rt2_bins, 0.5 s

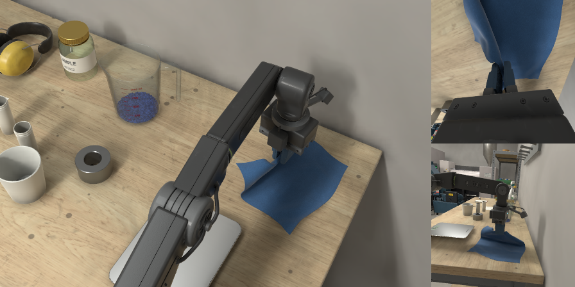R 626 -28 73, 1 0 -100, -15 -99 0, 8. Camera -50 -219 925, 57 29 -77, 48 -88 3

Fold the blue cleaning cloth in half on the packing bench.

0 121 80 94 129 129 128 237
